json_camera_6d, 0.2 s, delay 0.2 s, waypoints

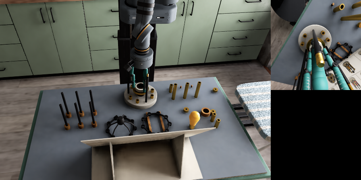R 27 -23 1141, 0 73 69, 100 1 -1, 54. Base. Camera 863, 1 -72 -69
{"arm": {"position": [0.027, -0.023, 1.141], "rotation": [0.015, -0.685, 0.728, 1.000, 0.013, -0.008], "gripper": 0.054}, "base": [0.000, 0.000, 0.000]}

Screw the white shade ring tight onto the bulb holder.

{"arm": {"position": [0.026, -0.022, 1.142], "rotation": [0.030, -0.689, 0.724, 1.000, 0.025, -0.018], "gripper": 0.045}, "base": [0.000, 0.000, 0.000]}
